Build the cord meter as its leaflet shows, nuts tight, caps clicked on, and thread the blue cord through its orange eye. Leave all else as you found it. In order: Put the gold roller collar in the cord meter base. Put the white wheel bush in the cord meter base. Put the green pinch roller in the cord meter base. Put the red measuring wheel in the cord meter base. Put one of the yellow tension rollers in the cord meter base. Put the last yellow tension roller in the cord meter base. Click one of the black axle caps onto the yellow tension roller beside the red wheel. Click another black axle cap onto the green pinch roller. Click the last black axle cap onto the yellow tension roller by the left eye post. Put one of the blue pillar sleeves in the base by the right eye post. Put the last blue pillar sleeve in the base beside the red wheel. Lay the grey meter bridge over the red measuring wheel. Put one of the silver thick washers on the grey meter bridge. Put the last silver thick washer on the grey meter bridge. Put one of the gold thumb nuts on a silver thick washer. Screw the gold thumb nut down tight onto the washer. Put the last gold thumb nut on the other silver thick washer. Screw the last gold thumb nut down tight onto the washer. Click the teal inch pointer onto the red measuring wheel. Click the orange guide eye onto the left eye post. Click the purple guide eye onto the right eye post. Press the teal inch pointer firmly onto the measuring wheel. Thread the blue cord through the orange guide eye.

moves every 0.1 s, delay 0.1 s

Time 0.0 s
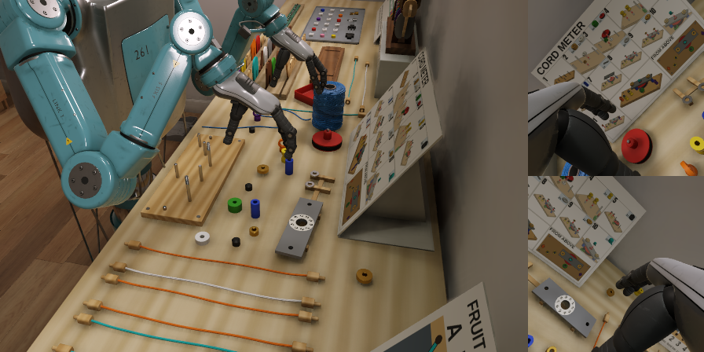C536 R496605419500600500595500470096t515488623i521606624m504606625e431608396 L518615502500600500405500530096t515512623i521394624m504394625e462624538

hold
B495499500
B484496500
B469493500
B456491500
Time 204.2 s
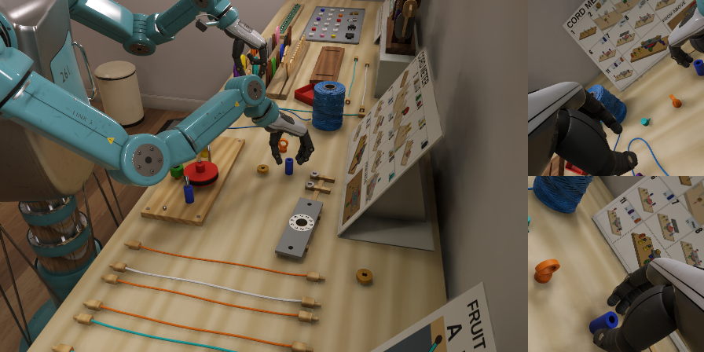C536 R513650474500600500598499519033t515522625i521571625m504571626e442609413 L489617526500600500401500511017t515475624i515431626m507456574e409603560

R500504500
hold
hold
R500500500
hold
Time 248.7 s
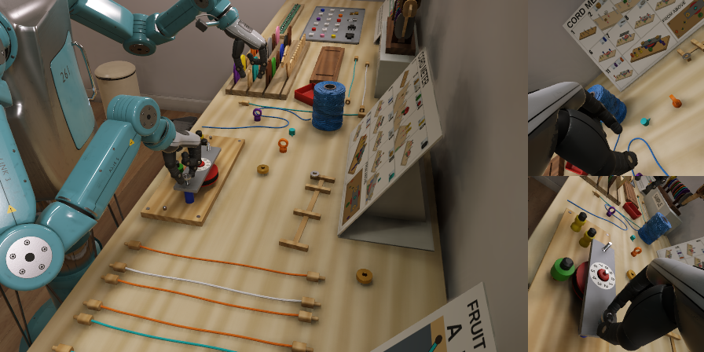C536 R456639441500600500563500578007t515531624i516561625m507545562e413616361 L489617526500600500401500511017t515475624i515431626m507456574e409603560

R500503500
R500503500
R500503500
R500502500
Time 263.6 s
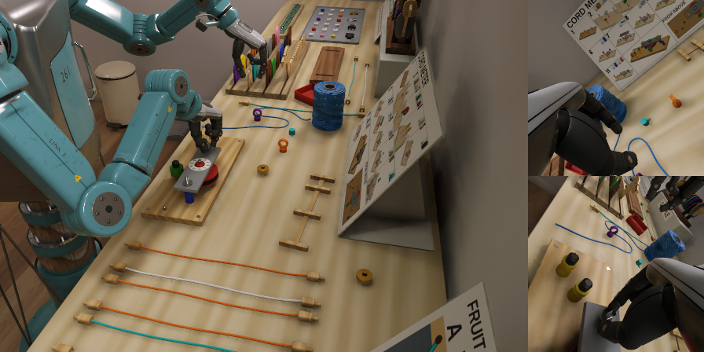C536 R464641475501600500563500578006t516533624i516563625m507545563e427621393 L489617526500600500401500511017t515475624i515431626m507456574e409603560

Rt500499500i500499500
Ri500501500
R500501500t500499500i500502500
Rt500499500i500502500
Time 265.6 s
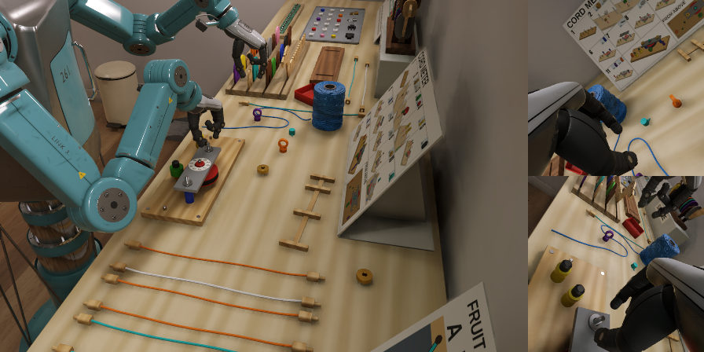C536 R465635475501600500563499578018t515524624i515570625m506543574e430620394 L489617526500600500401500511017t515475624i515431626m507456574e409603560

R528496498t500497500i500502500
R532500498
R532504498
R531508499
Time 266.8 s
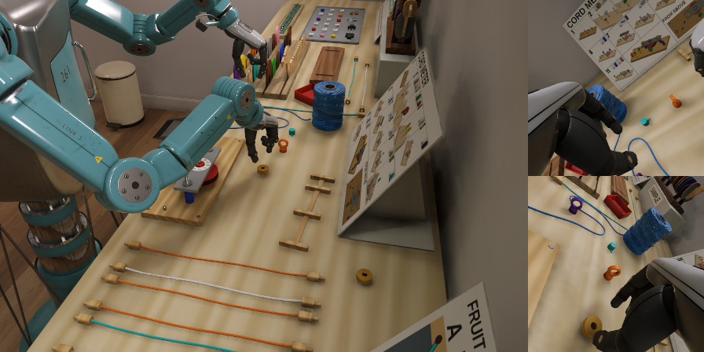C536 R497647474500600500563500578022t515521624i515573625m506543574e440613398 L489617526500600500401500511017t515475624i515431626m507456574e409603560

R500508500
hold
hold
hold
R500502500500501500500
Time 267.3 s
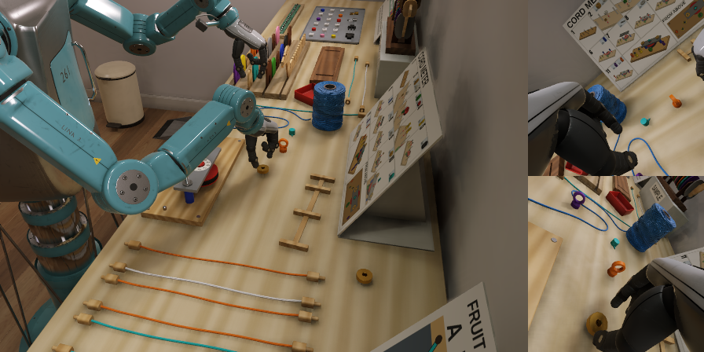C536 R497650474500600500563500578022t515521624i515573625m506543574e439614398 L489617526500600500401500511017t515475624i515431626m507456574e409603560

R500504500500502500500t500499500i500502500
R500506500500504500500
R500508500500505500500i500501500
R500509500500505500500
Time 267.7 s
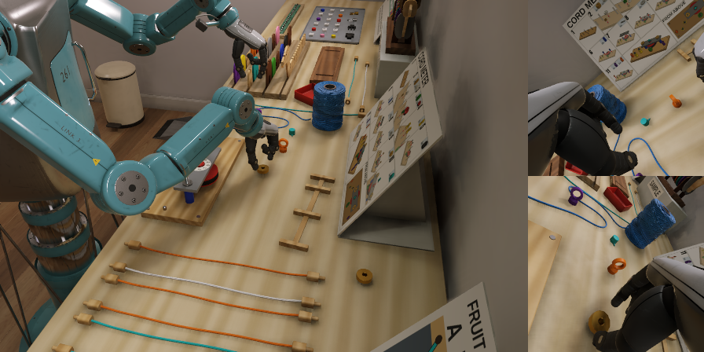C536 R497652474500600500566500575024t515520624i515574625m506543574e438614399 L489617526500600500401500511017t515475624i515431626m507456574e409603560

R500509500500503500500
R499508500
R499507500500501500500
R500505500
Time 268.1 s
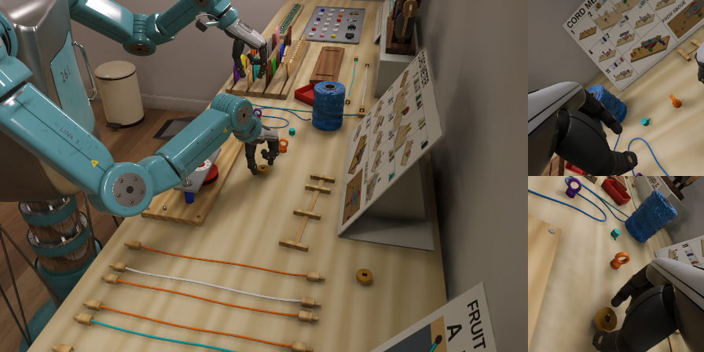C536 R497655474500600500569500573024t515520624i515574625m506543574e437616399 L489617526500600500401500511017t515475624i515431626m507456574e409603560

R500503500
hold
R500501500
hold
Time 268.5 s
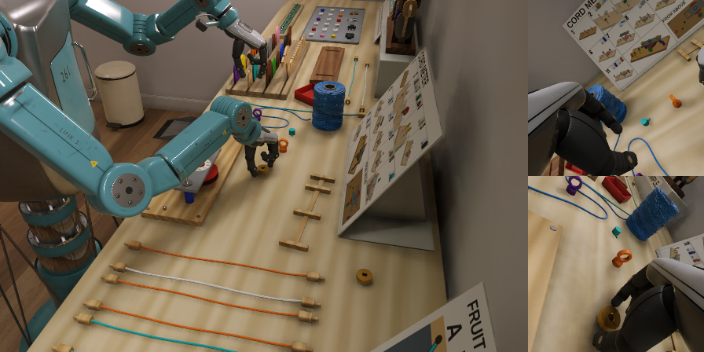C536 R497657474500600500569500572024t515520624i515574625m506543574e436616400 L489617526500600500401500511017t515475624i515431626m507456574e409603560

hold
Rt500502500i500497500
Rt500504500i500495500
Ri500495500
Rt500504500i500495500
Ri500494500
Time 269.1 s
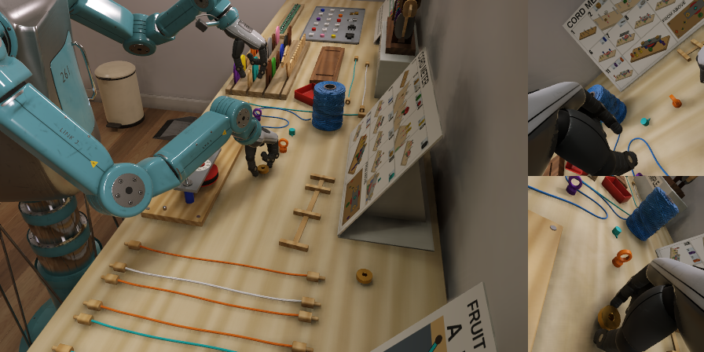C536 R497657474500600500569500572020t515522624i515571626m506543574e436616400 L489617526500600500401500511017t515475624i515431626m507456574e409603560

Rt500503501i500494500
Rt500503501i500494500
Rt500499500i500498499
Rt500504498i501494498
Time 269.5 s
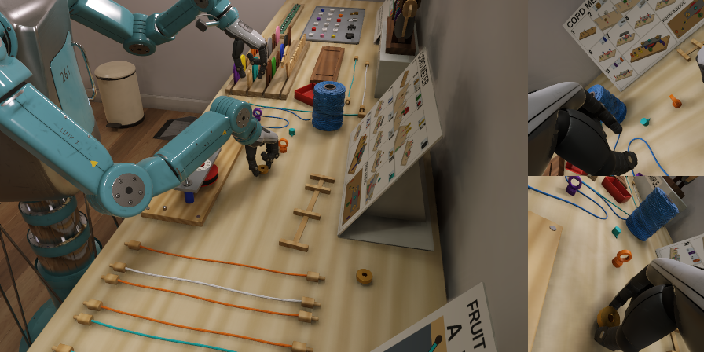C536 R497657474500600500569500572014t515525625i515566626m506543574e436616400 L489617526500600500401500511017t515475624i515431626m507456574e409603560

Rt500510497i501489497m500500497
Rt501514496i502487496
Rm500500497
Rm500500497
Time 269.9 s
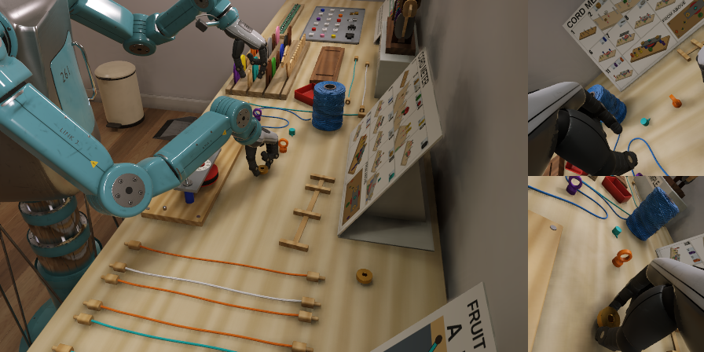C536 R497657474500600500569500572013t515526624i515564625m506543572e436616400 L489617526500600500401500511017t515475624i515431626m507456574e409603560

Rm500500497
Rm500500497
hold
Rm500500497
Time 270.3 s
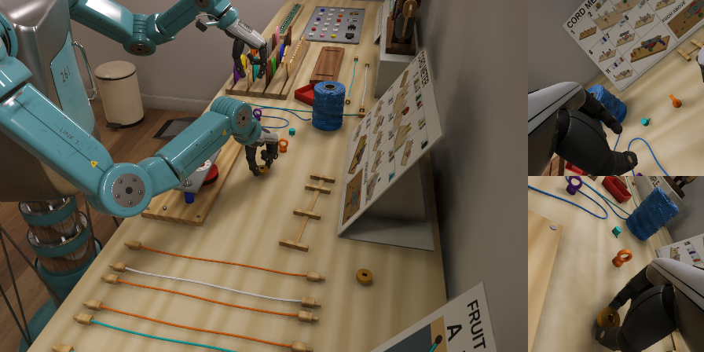C536 R497657474500600500569500572012t515526624i516564625m506544568e436616400 L489617526500600500401500511017t515475624i515431626m507456574e409603560

hold
Rt502513497m500500497
R500499500
R500498500
R501497500i501488497m500501499
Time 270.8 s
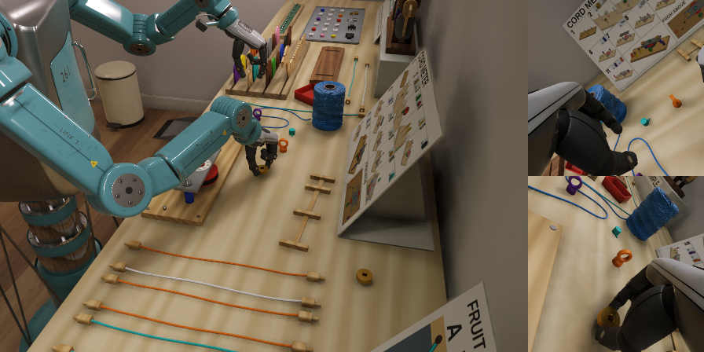C536 R497657474500600500569500572012t515526624i516564625m506544564e436616400 L489617526500600500401500511017t515475624i515431626m507456574e409603560

R501496500
R500495500
R499494500
R500494499
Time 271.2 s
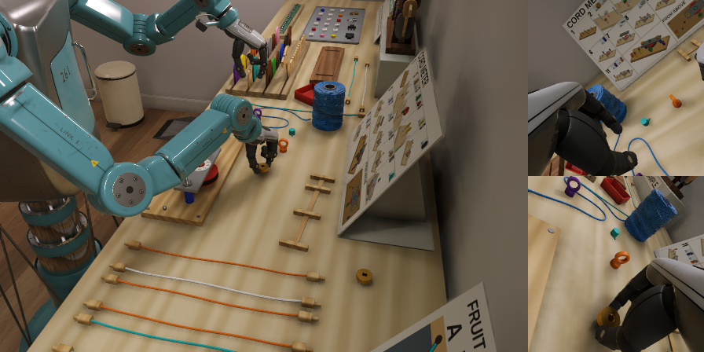C536 R497655474500600500569500572013t516527624i515564625m506544563e437616400 L489617526500600500401500511017t515475624i515431626m507456574e409603560

R500494499
R500494500
R500496500
hold
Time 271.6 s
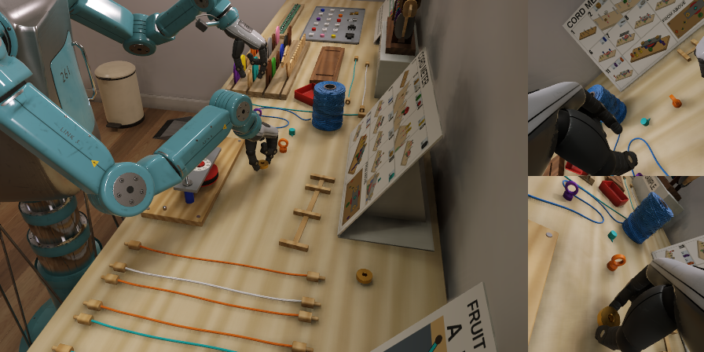C536 R497652474500600500569500572013t516527624i515564625m506544563e437615399 L489617526500600500401500511017t515475624i515431626m507456574e409603560

hold
R496487500e508493492
R492475500e512490489
R489471500
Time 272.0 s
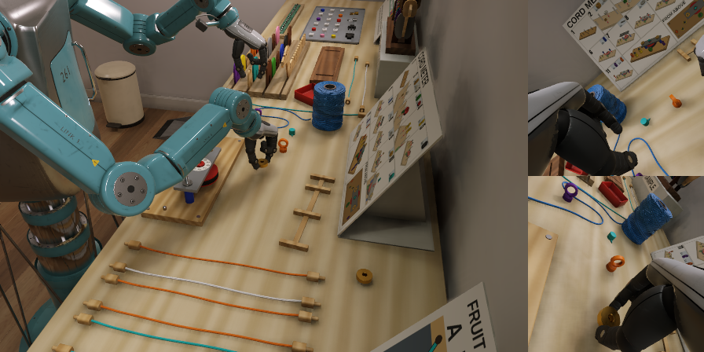C536 R497652474500600500569500572013t516527624i515564625m506544563e438614398 L489617526500600500401500511017t515475624i515431626m507456574e409603560

R485474501
R481477500
R478481499
R476483500
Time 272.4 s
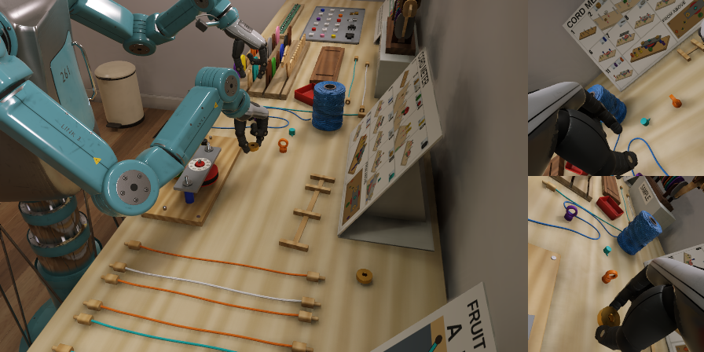C536 R490639474501600500569499572013t516527624i515564625m506544563e440613395 L489617526500600499401500511017t515475624i515431626m507456574e409603560

R474484501
R473486501
R472490502
R471494503
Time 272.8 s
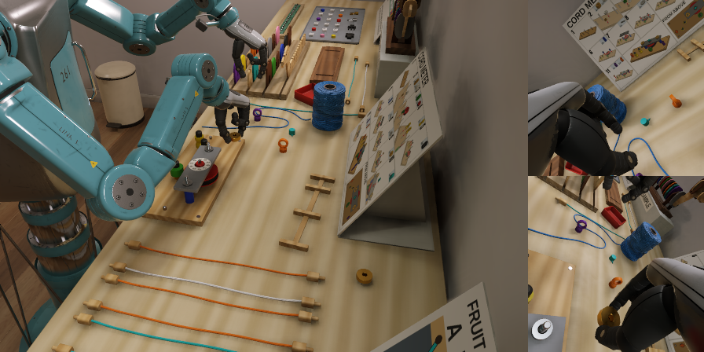C536 R479632473501600500569499572013t516527624i515564625m506544563e438614395 L489617526500600499401500511017t515475624i515431626m507456574e409603560

R470498504
R474501504
R480503503
R489506502
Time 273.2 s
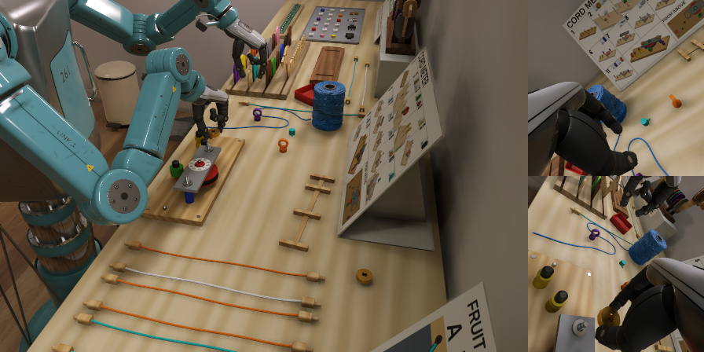C536 R467631475501600500569499572013t516527624i515564625m506544563e434617395 L489617526500600500401500511017t515475624i515431626m507456574e409603560

R496508501
Rt500512497i502487496m500501499
hold
hold
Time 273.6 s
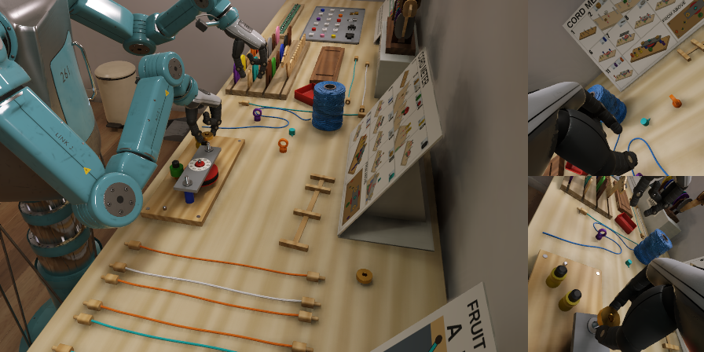C536 R464633475500600500569500572013t516527624i515564625m506545563e432619395 L489617526500600500401500511017t515475624i515431626m507456574e409603560

R501501500
R501502500
R500503500
R500504501
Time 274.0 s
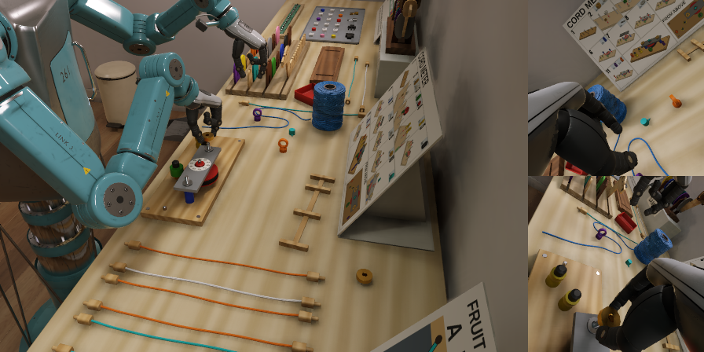C536 R464634475500600500569500572013t515527624i515564625m506545562e432619395 L489617526500600500401500511017t515475624i515431626m507456574e409603560

R500503501
R500502501
R500501500
R500501500
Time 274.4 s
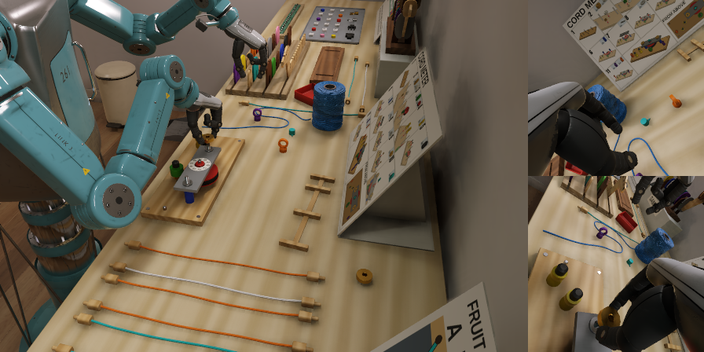C536 R464635475500600500569500572013t515527624i515564625m506545562e431619395 L489617526500600500401500511017t515475624i515431626m507456574e409603560

R500501499
hold
R500501500
R500501500
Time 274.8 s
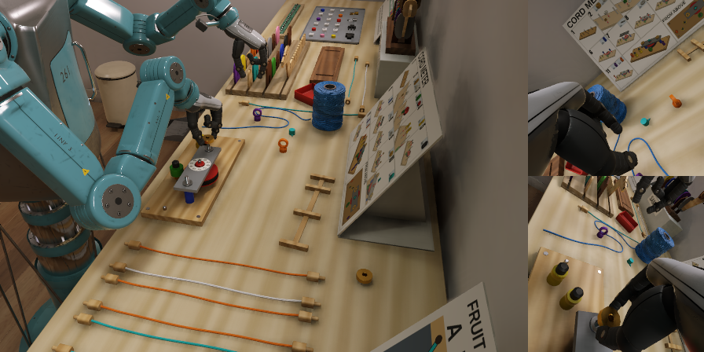C536 R464635475500600500569500572013t515527624i515564625m506545562e431619394 L489617526500600500401500511017t515475624i515431626m507456574e409603560

R500501500
R500501500
R500501500
R500502500
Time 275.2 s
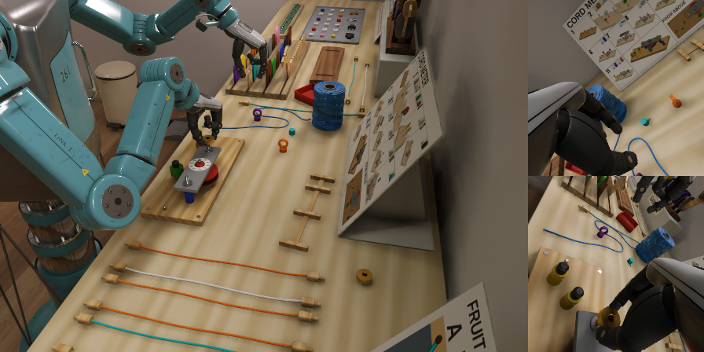C536 R464636475500600500569500572013t515527624i515564625m506545562e431619394 L489617526500600500401500511017t515475624i515431626m507456574e409603560

hold
R500501500
R500501500
hold
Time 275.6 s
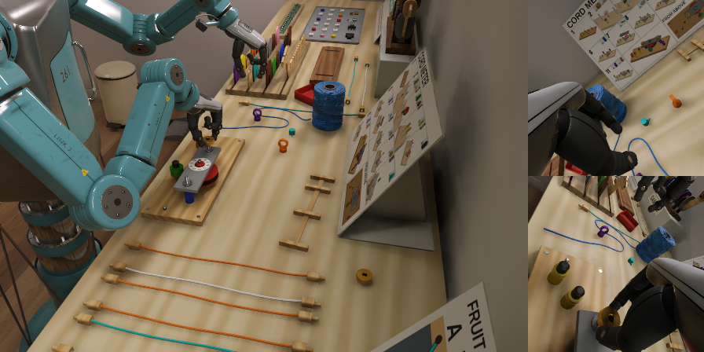C536 R464637475500600500569500572013t515527624i515564625m506545562e431619394 L489617526500600500401500511017t515475624i515431626m507456574e409603560

R500501500
R500501500
R500501500
R500501500
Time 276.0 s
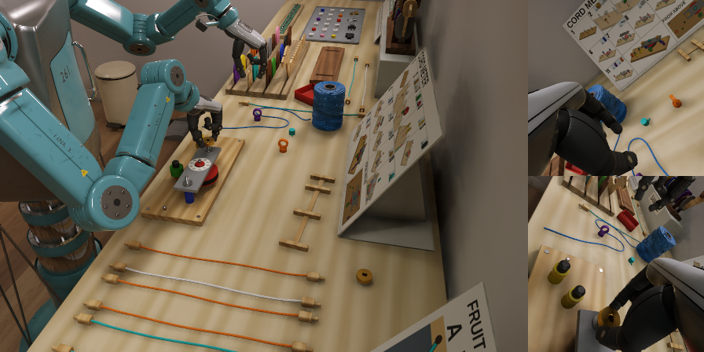C536 R464637475500600500569500572013t515527624i515564625m506545562e431619394 L489617526500600500401500511017t515475624i515431626m507456574e409603560

R500501500
R500501500
R500501500
hold
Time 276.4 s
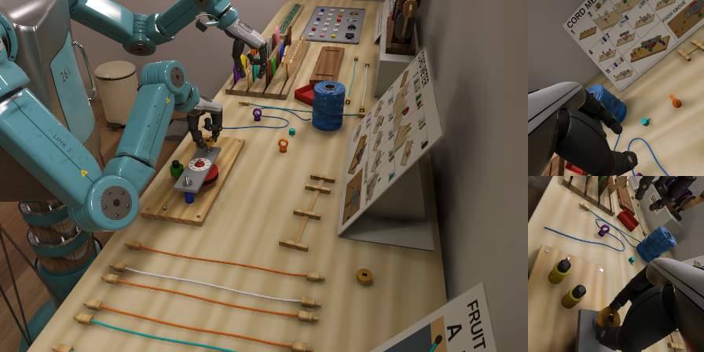C536 R464638475500600500569500572013t515527624i515564625m506545562e430619394 L489617526500600500401500511017t515475624i515431626m507456574e409603560

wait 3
R500500500
hold
R500501500
hold
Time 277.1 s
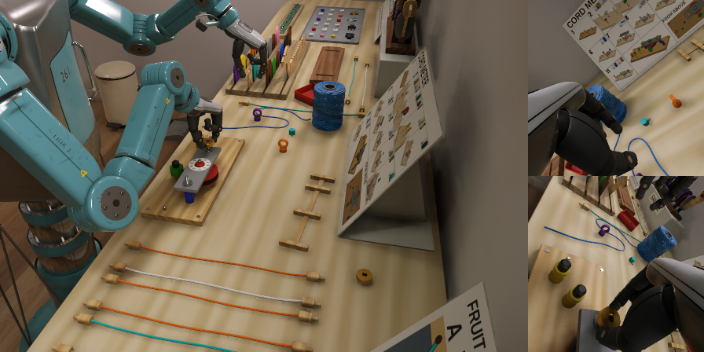C536 R464638475500600500569500572013t515527624i515564625m506545562e430620394 L489617526500600500401500511017t515475624i515431626m507456574e409603560

hold
R500501499
hold
R500501500
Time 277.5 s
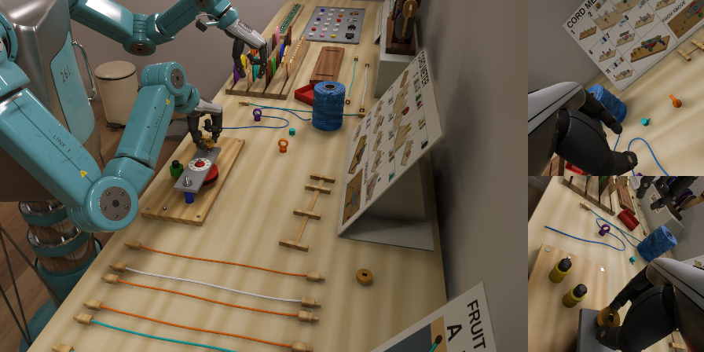C536 R464638475500600500569500572013t515527624i515564625m506545562e430620394 L489617526500600500401500511017t515475624i515431626m507456574e409603560

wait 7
Rt500508498i501492498
Rt500500499i500500499m500500502
Rt500495500i500505500
Rt497496500i504504500m500500503
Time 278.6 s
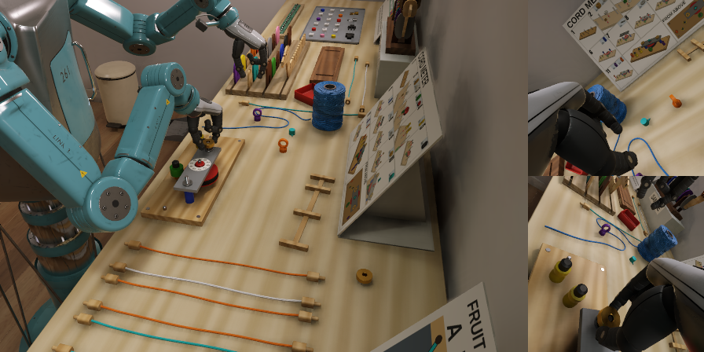C536 R464639475500600500569500572015t515526624i515566625m506545563e430620394 L489617526500600500401500511017t515475624i515431626m507456574e409603560

Rt490499500i510501500
Rt485504500i514495500m500499502
Rt486508500i513492500m500499502
Rt493508500i507492500
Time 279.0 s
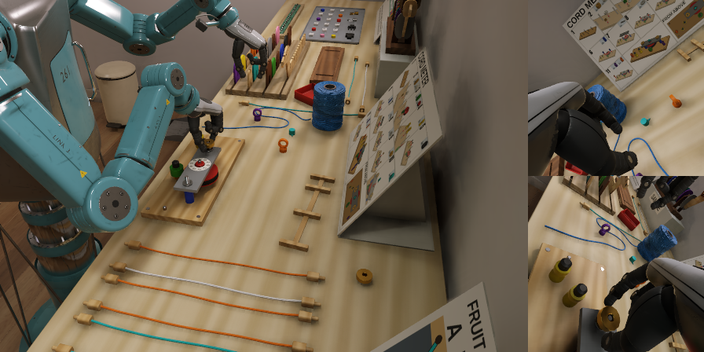C536 R464639475500600500569500572015t503525624i528566625m506545566e430620393 L489617526500600500401500511017t515475624i515431626m507456574e409603560

Rt501509500i499492499
Rt506510500i494490498m500500501
Rt507509499i494491497
Rt508505500i495493498
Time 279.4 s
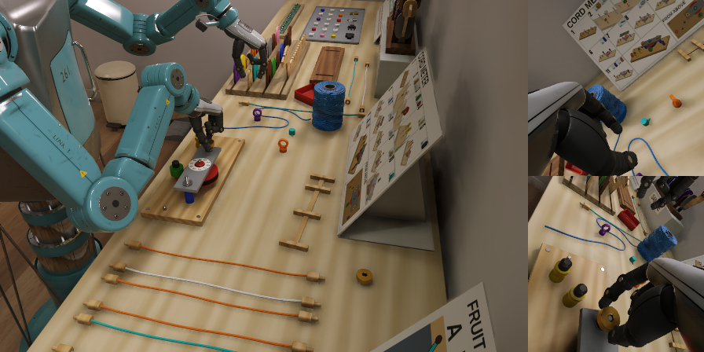C536 R464639475500600500569500572003t500533624i530558625m506544568e430620394 L489617526500600500401500511017t515475624i515431626m507456574e409603560

Ri495494498
Rt509504499i494495498m500500501
Rt511505498i494495497
R500500499t511505498i493494497
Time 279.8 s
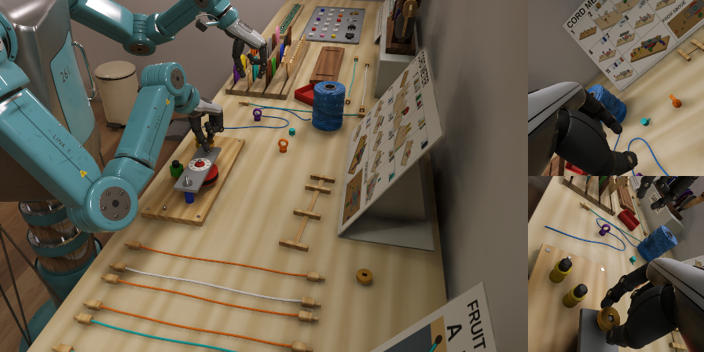C536 R464638475500600500569500572007t502531624i526561626m506544568e430620394 L489617526500600500401500511017t515475624i515431626m507456574e409603560

Rt511506498i493493497
Rt511507498i494492497
Ri496491497
Rt508510498
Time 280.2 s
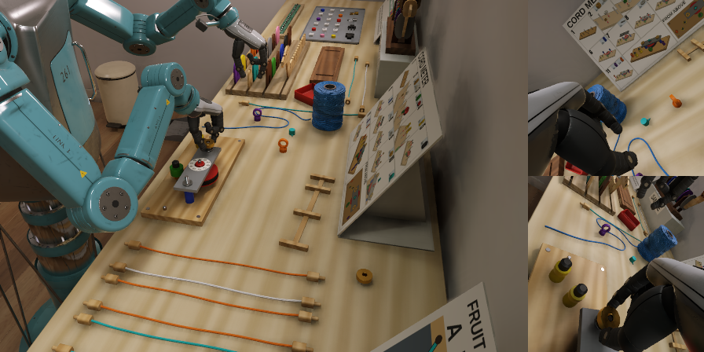C536 R464639475500600500569500572013t511527624i518565626m506544569e430620393 L489617526500600500401500511017t515475624i515431626m507456574e409603560

Rt502498500i498501500
Rt501496500i499504500
Rt499496500i501503500
Rt493499500i507501500
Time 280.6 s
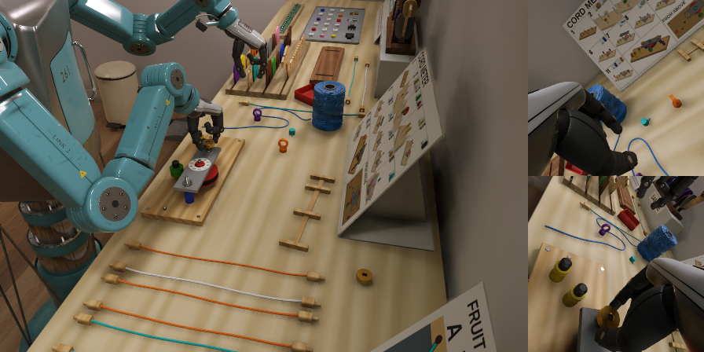C536 R464639475500600500569500572017t514524624i515568626m506544569e430620393 L489617526500600500401500511017t515475624i515431626m507456574e409603560

Rt487503500i512497500
Rt485507500i514493500
Rt490508499i510492499
Rt498509499i503492499
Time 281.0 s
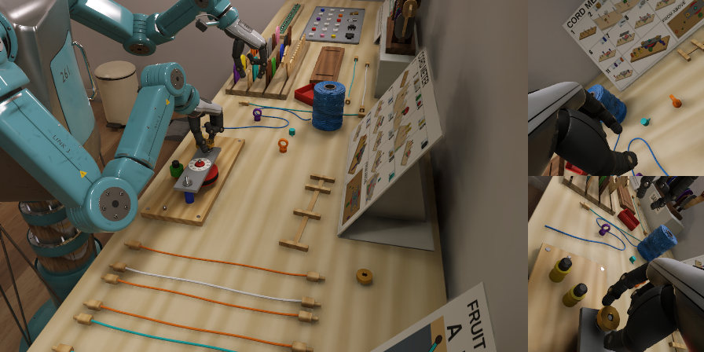C536 R464638475500600500569500572012t500527624i530564626m506544569e430620393 L489617526500600500401500511017t515475624i515431626m507456574e409603560

Rt505509499i496491498
Rt508510500i494490498
Rt508506500i495492498
Rt508505500i495493498
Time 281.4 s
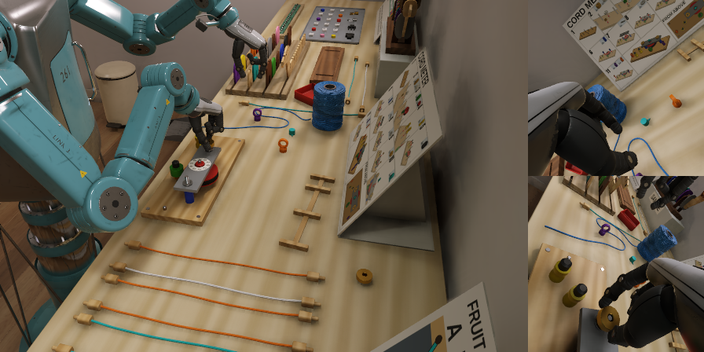C536 R464638475500600500569500572004t501533624i530559626m506544569e430620393 L489617526500600500401500511017t515475624i515431626m507456574e409603560

Rt509505499i494493497
Rt509504499i493494497
Rt511505498i493494497
Rt512506498i493493497
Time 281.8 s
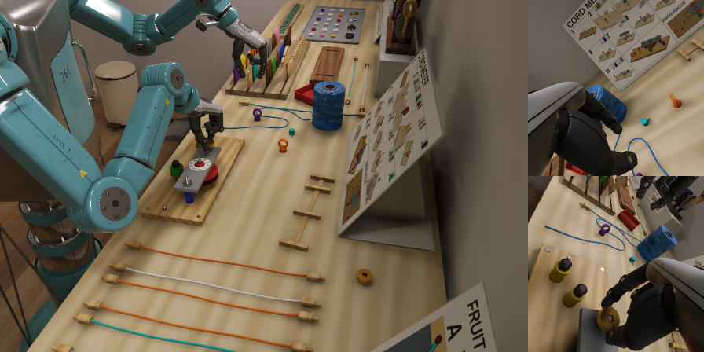C536 R464638475500600500569500572008t503530624i526562626m506544569e430620393 L489617526500600500401500511017t515475624i515431626m507456574e409603560

Rt511507498i493492497
Rt510508498i494491497
Rt509509498
Rt504500500i497500500
